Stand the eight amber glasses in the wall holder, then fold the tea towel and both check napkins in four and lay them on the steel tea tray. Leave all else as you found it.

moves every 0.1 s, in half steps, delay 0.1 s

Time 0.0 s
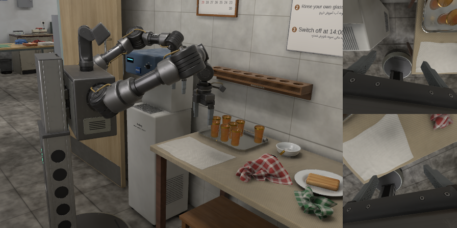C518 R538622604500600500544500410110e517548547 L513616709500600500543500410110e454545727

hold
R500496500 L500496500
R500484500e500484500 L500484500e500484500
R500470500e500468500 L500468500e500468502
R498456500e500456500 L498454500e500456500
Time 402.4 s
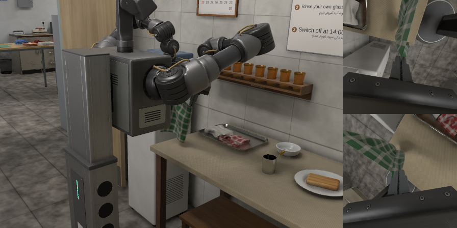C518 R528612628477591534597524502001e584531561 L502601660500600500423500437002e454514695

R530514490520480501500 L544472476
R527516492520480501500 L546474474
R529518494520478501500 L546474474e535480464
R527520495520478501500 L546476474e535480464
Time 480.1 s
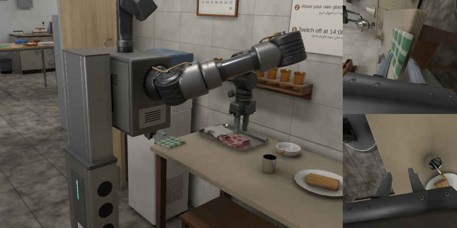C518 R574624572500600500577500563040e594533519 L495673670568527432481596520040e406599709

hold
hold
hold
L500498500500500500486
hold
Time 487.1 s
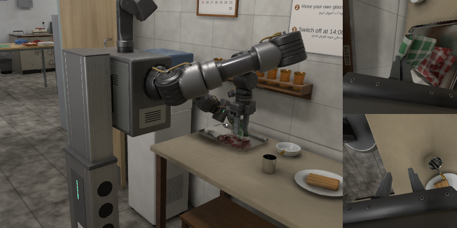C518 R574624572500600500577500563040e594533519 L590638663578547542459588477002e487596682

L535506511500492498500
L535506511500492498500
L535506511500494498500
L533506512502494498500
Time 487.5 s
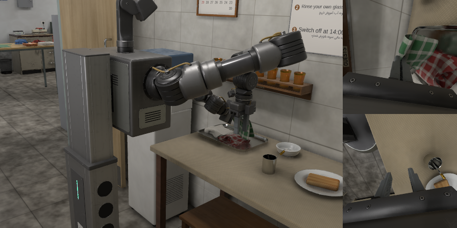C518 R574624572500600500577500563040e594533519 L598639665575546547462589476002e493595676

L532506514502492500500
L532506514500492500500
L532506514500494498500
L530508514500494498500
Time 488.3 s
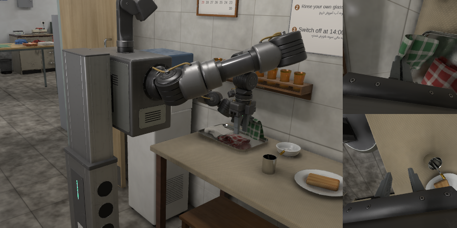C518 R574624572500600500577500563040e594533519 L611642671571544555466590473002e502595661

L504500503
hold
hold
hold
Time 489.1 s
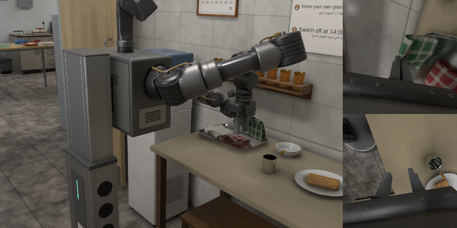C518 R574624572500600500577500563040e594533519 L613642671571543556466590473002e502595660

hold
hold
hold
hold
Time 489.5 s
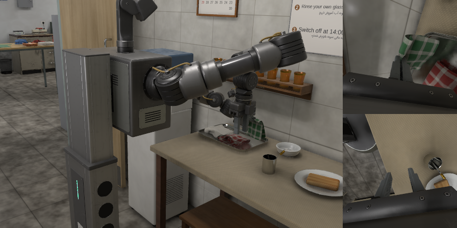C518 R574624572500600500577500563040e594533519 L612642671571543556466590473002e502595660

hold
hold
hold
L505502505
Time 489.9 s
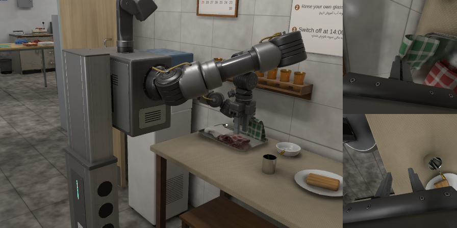C518 R574624572500600500577500563040e594533519 L612642671571543556466590473002e502595660

L511502511
L514504516502502500500
L516504516502502498500
L516504516
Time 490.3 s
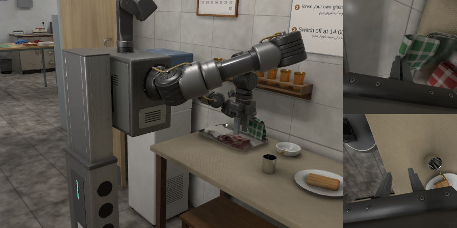C518 R574624572500600500577500563040e594533519 L615643674571543556466590474002e504595657

L514504516
L514504516502500498500
L514504514
L509506511
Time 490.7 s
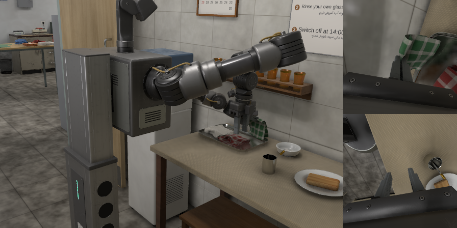C518 R574624572500600500577500563040e594533519 L619644677572541556467591475002e506595651

L503510506500502502500
L498514500498502502500
L495516495497500504500
L491516493496500503500
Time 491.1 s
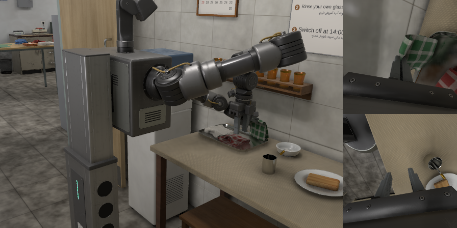C518 R574624572500600500577500563040e594533519 L619647678572543555466590474002e506596648

L489512490495500505500
L485512490495500505500
L485510488495500505500
L483510488495500505500e496494518
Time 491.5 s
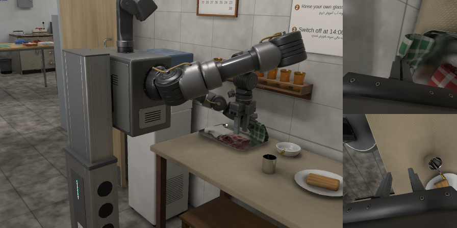C518 R574624572500600500577500563040e594533519 L616649676570547554463588472002e505597651

L485508488495500505500e496494514
L485508488495500507500
L485512488495500507500
L485512488495500505500
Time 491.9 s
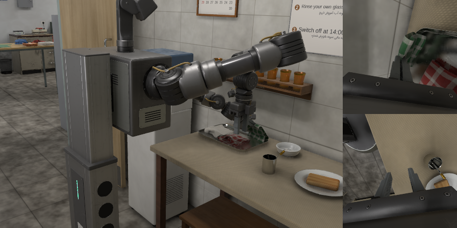C518 R574624572500600500577500563040e594532519 L613651673568551552459586469002e504596654

L485512488495500505500
L487512490495500505500
L487514490495498505500
L487514490495498505500
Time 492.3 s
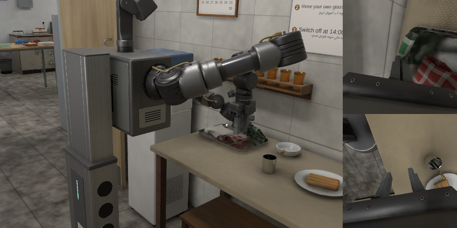C518 R574624572500600500577500563040e594532519 L611654671566556550456583467002e503597656

L489512490495500505500
L493508495
L496504497
L498500500500500502500
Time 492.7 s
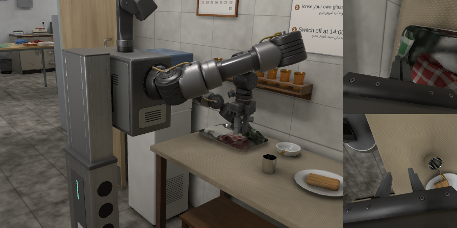C518 R574624572500600500577500563040e594532519 L609656669564559549453581464002e502598657

hold
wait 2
L500500500
L498502498
L493508493498500502500
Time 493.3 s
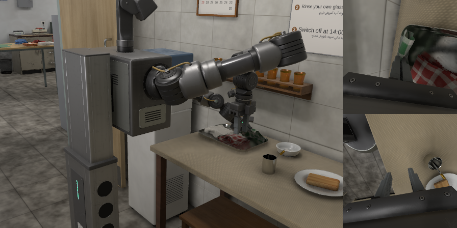C518 R574624572500600500577500563040e594532519 L608656669564559549453581464002e503598657

L489512490
L489514490496500503500
L489514490496500503500
L487514490495500505500
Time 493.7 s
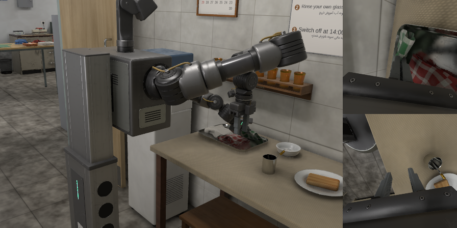C518 R574624572500600500577500563040e594532519 L607659668563561548451579463002e502599657

L487514490
L487514490496500503500
L487514490
L489514490497498504500
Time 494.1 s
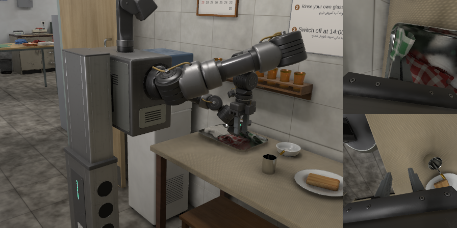C518 R574624572500600500577500563040e594532519 L604662665561564546449577461002e501601658

L489512490
L489510490497500504500
L489512492
L489512490497500504500
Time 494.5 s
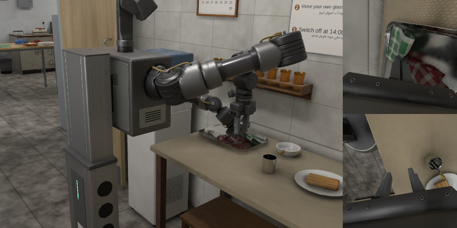C518 R574624572500600500577500563040e594532519 L602664663559566546448575460002e500603658

L489510490
L489508490498500502500
L491506493498500502500
hold
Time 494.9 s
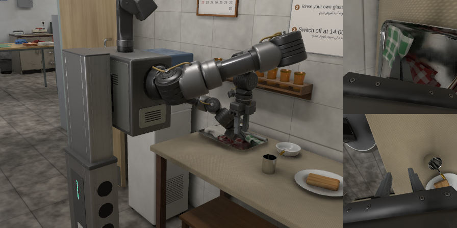C518 R574624572500600500577500563040e594532519 L599666662558568545446574459002e499604659

hold
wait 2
L500498500500500500518
L500496500
hold
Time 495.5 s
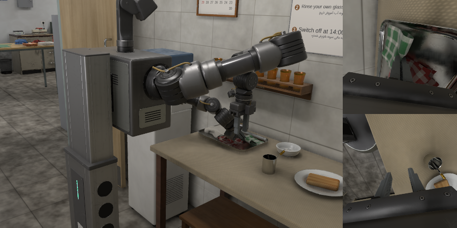C518 R574624572500600500577500563040e594532519 L599666662558568545446573459002e499604659

hold
hold
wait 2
L495494495
L489490490
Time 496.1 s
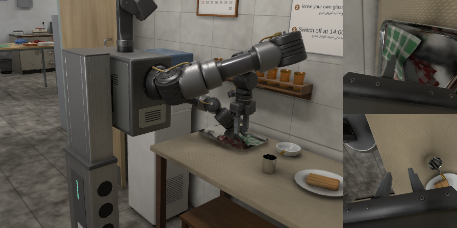C518 R574624572500600500577500563040e594532519 L599666661558568545446573458020e499604659

L485488488
L483488488
L484486486
L483486488
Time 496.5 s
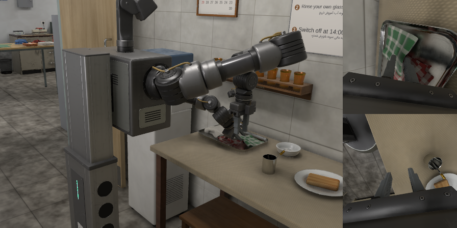C518 R574624572500600500577500563040e594532519 L596663659558568545446573458020e497605662

L483488488
L483488490
L481484489498500502500
L481484489497500504500e495502507
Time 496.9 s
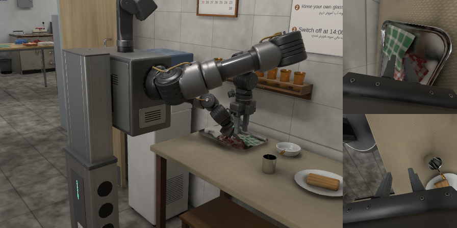C518 R574624572500600500577500563040e594532519 L592660656558568544446573458020e495607664

L481482491497500504500
L481482491497500504500
L479484491497500504500
L479482493497500504500
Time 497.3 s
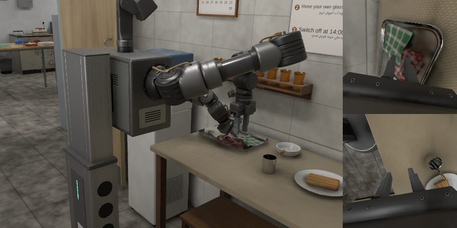C518 R574624572500600500577500563040e594532519 L588656654556571543444571457020e493608665

L479482493497500504500
L479482491497500504500
L479484491497500504500
L479482493
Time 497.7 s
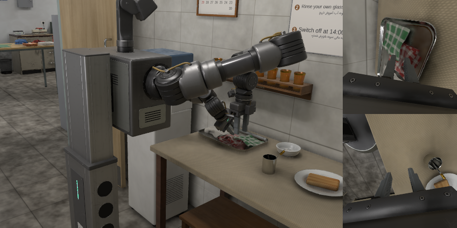C518 R574624572500600500577500563040e594532519 L583653653555573541442569456020e491612664

L481484493497500504500
L485486494
L490492497
hold
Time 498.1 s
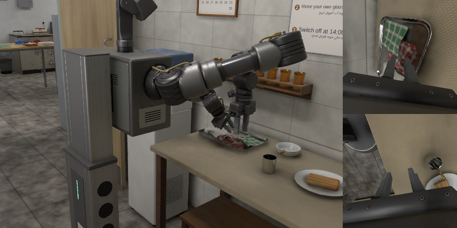C518 R574624572500600500577500563040e594532519 L580650652554574540441567455020e490616661

hold
hold
L500500500500502502500
L500500500501506504505
L500500502503510506500
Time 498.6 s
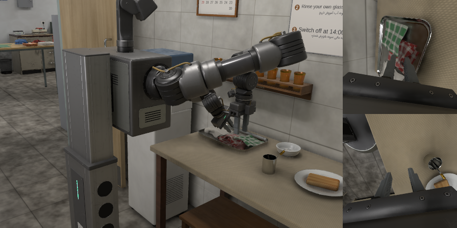C518 R574624572500600500577500563040e594532519 L580650652553574540440567455020e491616661

L499502504505514507500
L499502504505520509500
L499502504504524513504
L497502506506526515500
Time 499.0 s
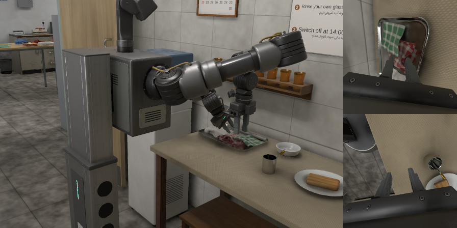C518 R574624572500600500577500563040e594532519 L580650652553576536431564466030e491613663

L497502506508528515504
L499502506508530515500
L499502506508532515504
L497504506508530515500
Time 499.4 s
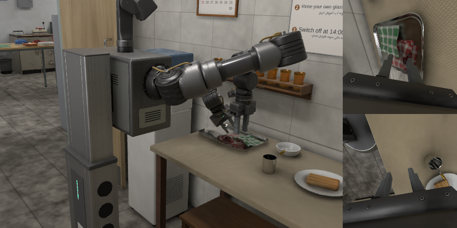C518 R574624572500600500577500563040e594532519 L580651654552580530419557485038e492609666

L497502508508530515504
L497504506508530517500
L497504506508530517504
L497504506506530517500
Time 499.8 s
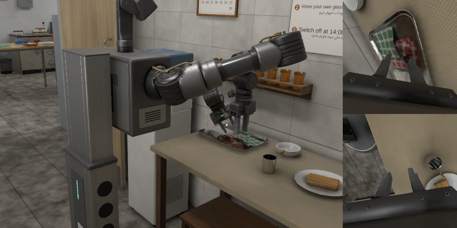C518 R574624572500600500577500563040e594532519 L579652655548584524412548507046e493604668

L499504508506530515503
L497506506508530515500
L497506506508530515504
L499506506508530515500
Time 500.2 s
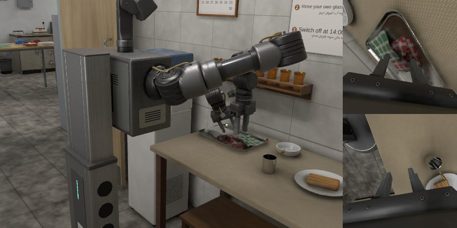C518 R574624572500600500577500563040e594532519 L579653656543588519412537529053e495600669

L499510510508530515503
L500514512508530515500
L500516512508530517503
L501516510508530515500
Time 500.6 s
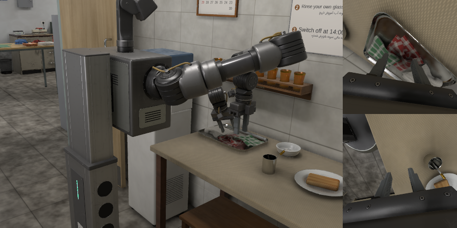C518 R574624572500600500577500563040e594532519 L579656658536592515417525550059e497595669

L501518510506530515503
L502520512508530515500
L502518512508530515503
L501518510508528515500
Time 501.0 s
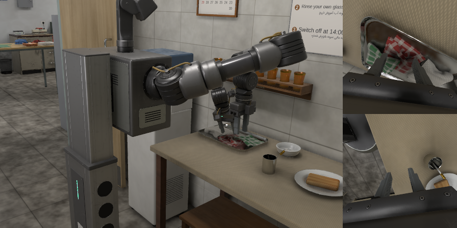C518 R574624572500600500577500563040e594532519 L579660661529595514428512568065e501591665

L501514510506524513500
L501514506505522511500
L501510506505518509500
L501506504503512506500
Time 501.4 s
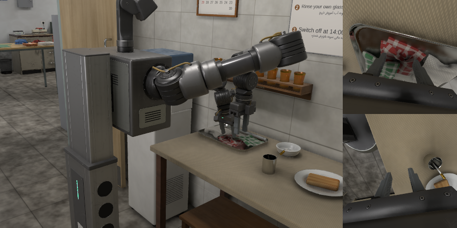C518 R574624572500600500577500563040e594532519 L580663662522597513440503580064e505588659

L499504504503508504506
hold
L500502502
L500500500500500500497
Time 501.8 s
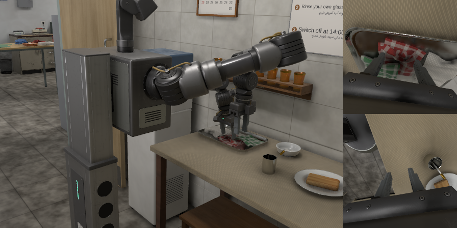C518 R574624572500600500577500563040e594532519 L580664663520597514444500583070e506587658

hold
hold
hold
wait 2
L504504503
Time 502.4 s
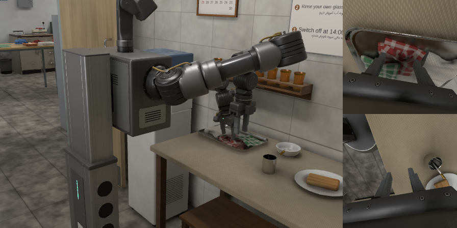C518 R574624572500600500577500563040e594532519 L580664663520597514444500583067e506587657

L509508507500502500503
L511510508
L509510505
L506510503498500500495
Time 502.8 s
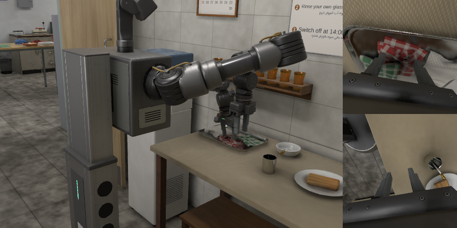C518 R574624572500600500577500563040e594532519 L581665664520597514445500584070e508586653

L500512500
L498514498
L496516497502500500505
L496514497500500500514
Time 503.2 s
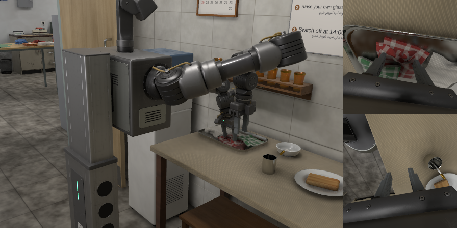C518 R574624572500600500577500563040e594532519 L582668664520597513445500584065e508587651

L497512496
L496508497500500500496
hold
hold
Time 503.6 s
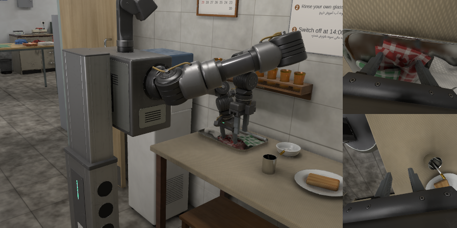C518 R574624572500600500577500563040e594532519 L581670664520597513445500584079e508588652

hold
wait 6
L500500500
L500502500
L502506500
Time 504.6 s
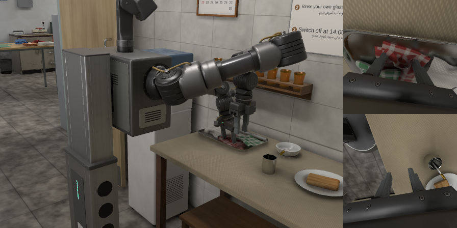C518 R574624572500600500577500563040e594532519 L581670664520597513445500584065e508588651

L502508500
L500506500
L500506502
L500506502
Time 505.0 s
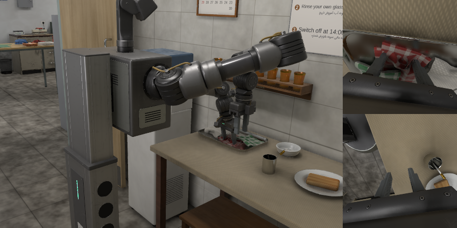C518 R574624572500600500577500563040e594532519 L581671664520597513445500584065e509588649

L500508502
hold
hold
L500508502500500500505
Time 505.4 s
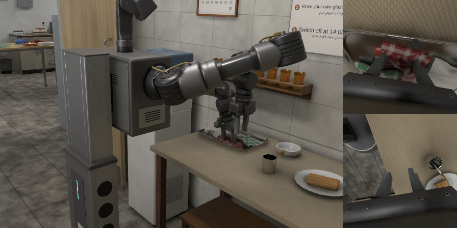C518 R574624572500600500577500563040e594532519 L581672664520597513445500584065e509588649

hold
L500508502500500500510
L498508502
L497506504500500500505
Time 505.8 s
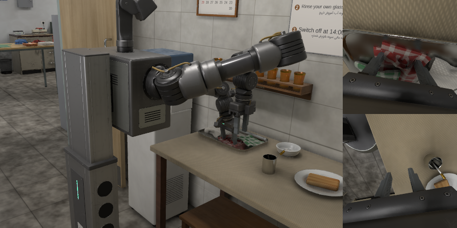C518 R574624572500600500577500563040e594532519 L581672664521597513445500584075e509588649

hold
L497508504500498500505
L496508503
L496508503500500500505
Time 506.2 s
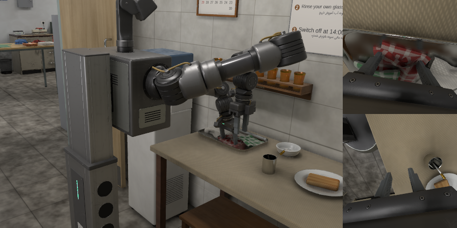C518 R574624572500600500577500563040e594532519 L581672664521597513445500583085e508588650

L495508505
L497508506500500500506
hold
L496506503
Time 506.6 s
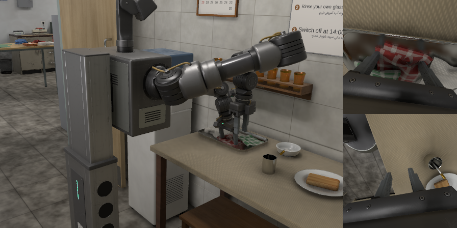C518 R574624572500600500577500563040e594532519 L581672665521597514445500584095e508589652

hold
L497508504
hold
hold
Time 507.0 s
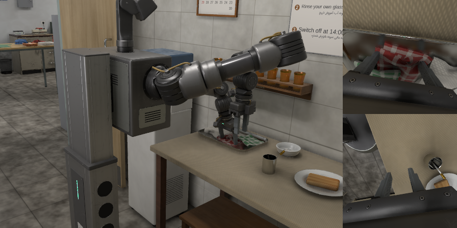C518 R574624572500600500577500563040e594532519 L581672665521597514445500583095e507589652

hold
hold
hold
L498508502500500502500
hold
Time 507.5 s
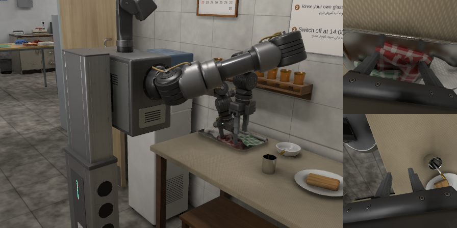C518 R574624572500600500577500563040e594532519 L581672665521597514445500584095e508589652

L498506502
hold
hold
L498508502
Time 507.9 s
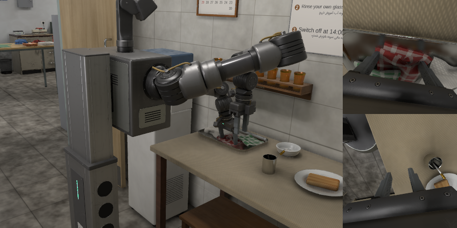C518 R574624572500600500577500563040e594532519 L581672665520597513445500584095e508588651

hold
hold
hold
L498506502500500500504
hold
